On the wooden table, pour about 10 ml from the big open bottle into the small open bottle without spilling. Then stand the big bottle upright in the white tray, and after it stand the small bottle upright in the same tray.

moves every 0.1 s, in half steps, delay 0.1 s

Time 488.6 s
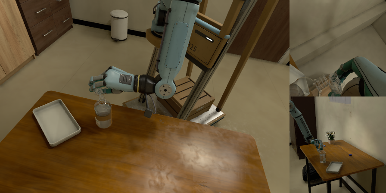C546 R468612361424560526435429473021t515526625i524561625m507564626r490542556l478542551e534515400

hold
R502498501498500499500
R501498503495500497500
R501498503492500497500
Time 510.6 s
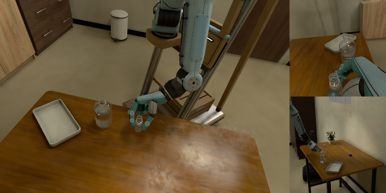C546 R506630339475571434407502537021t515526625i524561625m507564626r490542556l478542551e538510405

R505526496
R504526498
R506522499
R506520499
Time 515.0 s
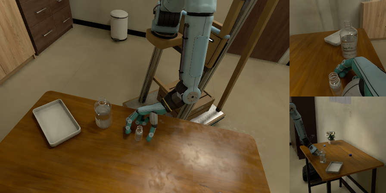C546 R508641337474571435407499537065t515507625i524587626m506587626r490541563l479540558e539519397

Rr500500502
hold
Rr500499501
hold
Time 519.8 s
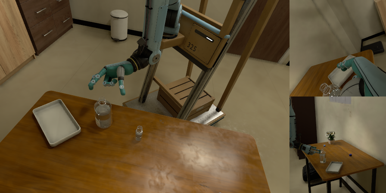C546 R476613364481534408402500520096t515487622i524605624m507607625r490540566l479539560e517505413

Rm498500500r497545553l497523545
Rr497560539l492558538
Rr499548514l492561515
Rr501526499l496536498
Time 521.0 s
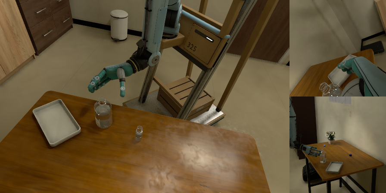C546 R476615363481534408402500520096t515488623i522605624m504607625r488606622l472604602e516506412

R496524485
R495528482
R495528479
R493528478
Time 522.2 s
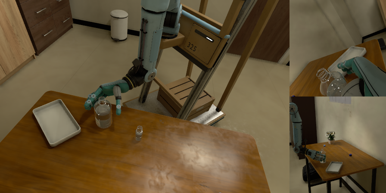C546 R473628352481534408402500520096t515488623i522605624m504607625r488606622l472604602e514519400

R498506492
R501504496
hold
hold
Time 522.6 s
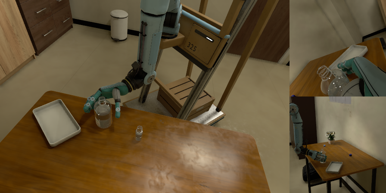C546 R473629350481534408402500520096t515488623i522605624m504607625r488606622l472604602e513521399

hold
hold
hold
hold
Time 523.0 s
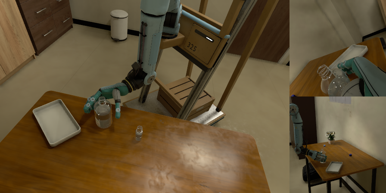C546 R473630350481534408402500520096t515488623i522605624m504607625r488606622l472604602e513521399

Rt500508502i499499501m500498500r500499500l500499501
Rt500511502i499495501m500495500r500496500l500497502
Ri500495501r500496500
Rt500506500i500493500m500495500r500496500l500497501
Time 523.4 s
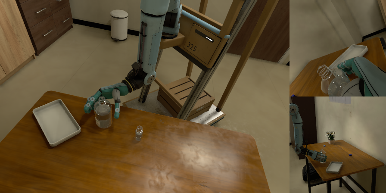C546 R473630350481534408402500520094t515494624i521603625m504604625r488605622l472603603e513521399

Rt500504500i500495500m500495500r500496500l500497502
Rt500504500i500495500m500495500r500496500l500499501
Rt500505500i500495500m500495500r500496500l500501500
Rt500505500i500495500m500495500r500496500l500499501
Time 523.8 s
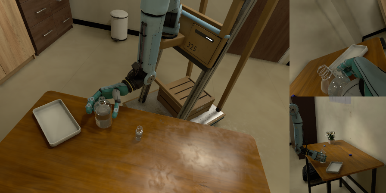C546 R473630350481534408402500520080t515501624i521595625m504598625r488599622l472600605e513521399

Rt500505500i500495500m500495500r500496500l500496502
Rt500505500i500495500m500495500r500496500l500497502
Rt500504500i500495500m500495500r500496500l500497501
Rt500504500i500495500m500495500r500496500l500496502
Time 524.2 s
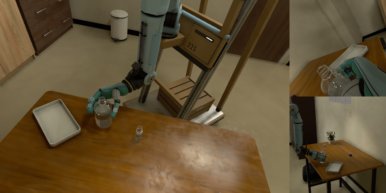C546 R473630350481534408402500520068t515507624i521589625m504591625r488594622l472597606e513521399

Rt500503500i500495500m499495500r500496500l500495502
Rt500503500i500495500m499495500r500495500l500495501
Rt500498500i500495500m500495500r500495500
Rt500498500i500495500m500495500r500495500l500495500
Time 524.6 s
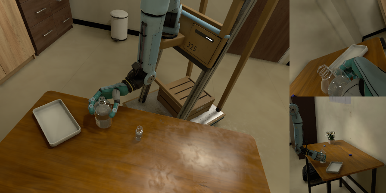C546 R473630350481534408402500520058t515510624i521582625m504585625r488589622l472589609e513521399

Ri500495500m500495500r499495500l500495500
Ri500495500m500495500r499495500l500495500
Ri500501500m500495500r500495500l500495500
Rt501510500i500496500m500499500r500493500l500494500
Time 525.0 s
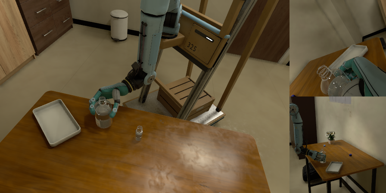C546 R473630350481534408402500520055t515508624i521577625m504579625r487582622l473582609e513521399

Rt501522498i500491499m500497499r500493500l500495500
Rt502531495i500485497m500494498r500496499
Rm500493498r501495499
Rt501530494i499484497m500490498l500497500
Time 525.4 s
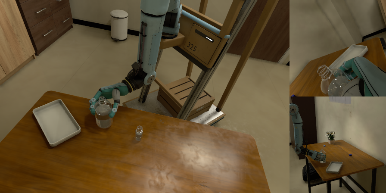C546 R473630350481534408402500520051t516511625i521576625m504578625r487579622l472576609e513521399

Rl500496500
Rt501530494l500498500
hold
hold
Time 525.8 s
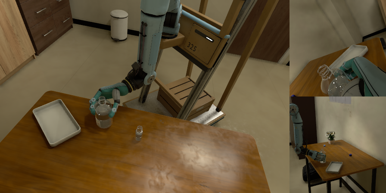C546 R473630350481534408402500520050t516512625i521575625m504578625r488579622l472575609e513521399

R502496501
R502492501
R502486501
R500478500
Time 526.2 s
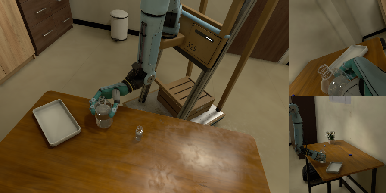C546 R473629350481535408402500520050t516512625i521575625m503578625r487579622l472575609e514521399

R497474501
R494470501t499530494m501491498l501499500
R490466500
R487466498
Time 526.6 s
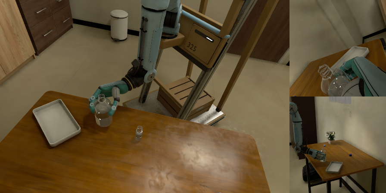C546 R472626350481534408402500520050t516512625i520575625m503578625r487579622l472575609e514517401

R479466495
R471468493
R463470490
R458470486
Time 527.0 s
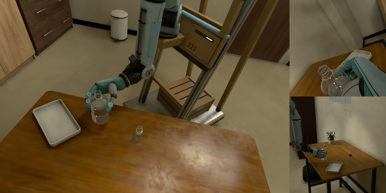C546 R469621349481534408402501520050t515512625i520575625m504578625r487579622l472575609e513513405

R452474485
R447476486
R441480484
R439484483
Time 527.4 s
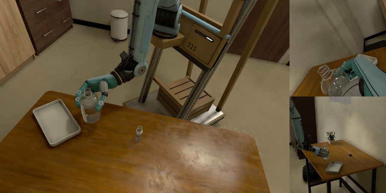C546 R461617346481534408402501520050t515512625i520575625m504578625r487579622l472575609e510511409

R437488482e479504505
R440492481
R442496482
R447500486
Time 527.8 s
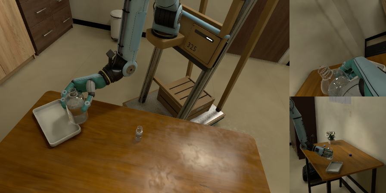C546 R451616343481534408402501520050t515512625i520575625m504578625r487579622l472575609e506511410

R452504489
R457506492
R464510493
R469514496
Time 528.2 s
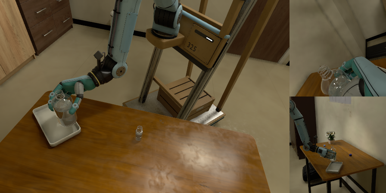C546 R442616340481534408402501520050t515512625i520575625m504578625r487579622l472575609e502514410

R475516495
R480518494
R487518494
R492520494
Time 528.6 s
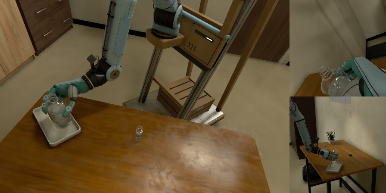C546 R437620339481534408402500520050t515512625i520575625m504578625r487579622l472575609e498517408

R495520497
R494518498
R497516501
R499514502
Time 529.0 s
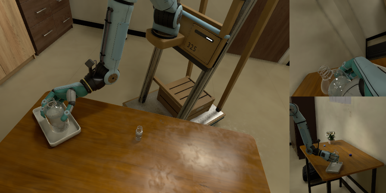C546 R436623338481534408402500520050t515512625i520575625m504578625r487579622l472575609e496520406

R502512501
R502510501
R502506501
R502504501
